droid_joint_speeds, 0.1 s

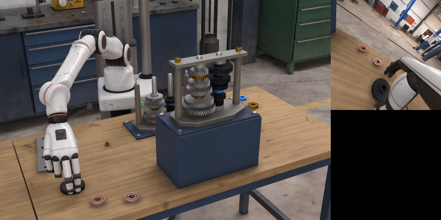R joints 20 58 48 10 50 -52, 876 -211 840, 0 0 -100, 99 11 0, 102, tips 21 5 177, 33 128 179, 9 128 178, -14 57 94, -30 55 84. Torso joints 425. Base. Camera 2159 -73 1676, -90 13 -43, 16 99 -2

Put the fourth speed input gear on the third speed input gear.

[0.01, 0.04, 0.00, 0.04, -0.03, -0.03, 0.25, 0.000, 0.000, 0.000, 0.000, 0.000, 0.000, 0.000, 0.000, 0.000, 0.000, 0.000, 0.000, 0.000, 0.000, 0.000, 0.000, 0.000, 0.000, 0.00]
